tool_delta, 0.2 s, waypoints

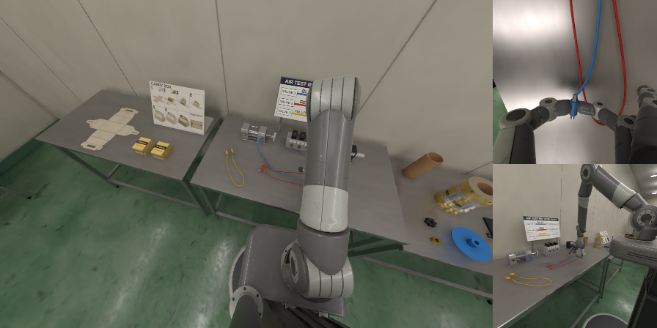R 364 855 416, 1 100 1, 45 -2 89, 6, tips 0 -17 157, 30 113 166, 0 13 159, -30 113 167. Base. Camera 888, 0 83 56, 100 0 0

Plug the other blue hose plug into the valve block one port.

R522519487496501476494t500517489i500492505m500472480r500493505 B500500500
